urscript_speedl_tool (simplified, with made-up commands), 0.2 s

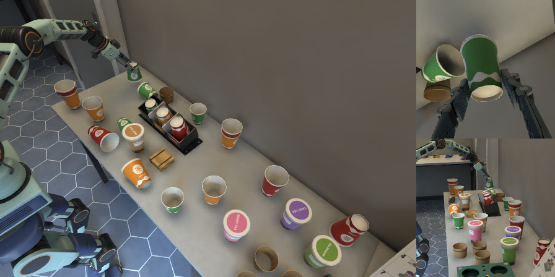R -357 771 1097, 51 81 28, -43 -4 90, 54. Base. Camera 915, 5 78 63, 100 -6 0

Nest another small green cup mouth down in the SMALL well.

speedl(in_tool([-0.066, -0.100, -0.092, 0.35, -0.04, 0.65]), a=5)
rq_move(156)
set_base([0.000, 0.000, 0.00])
